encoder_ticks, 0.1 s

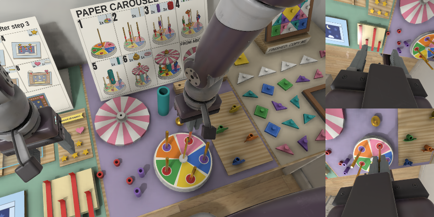R joints -23 33 51 80 0 15 23, 386 -49 936, 0 0 -100, 0 -100 0, 7. L joints 15 31 22 113 1 14 -16, 380 274 1023, 0 -1 -100, 0 -100 1, 60. Torso joints 876. Base. Camera 149 109 1469, 49 -16 -86, -31 -95 0
1785,2427,2633,2960,2052,2221,2306,7,2220,2404,2296,3334,2063,2204,1861,60,876,0,0,2048

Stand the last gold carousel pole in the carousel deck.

1785,2432,2634,2957,2052,2217,2306,0,2220,2404,2296,3334,2063,2204,1861,60,876,0,0,2048
